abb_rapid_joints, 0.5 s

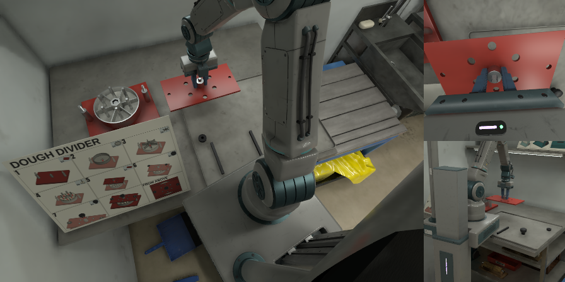R joints 16 25 15 117 -10 40 15, 498 -27 159, 0 0 -100, -17 -99 0, 28. Torso joints 608. Base. Camera 18 224 809, 36 -24 -90, -51 -86 2
MoveAbsJ [15.6,24.8,14.7,116.7,-9.7,39.8,15.0], vmax, fine, tool0;
g_MoveTo 27.6;
Set_torso [608.2];
Set_base [0.0,0.0,0.0];

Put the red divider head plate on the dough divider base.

MoveAbsJ [6.5,31.4,14.7,103.9,-10.7,45.7,22.2], vmax, fine, tool0;
g_MoveTo 0.4;
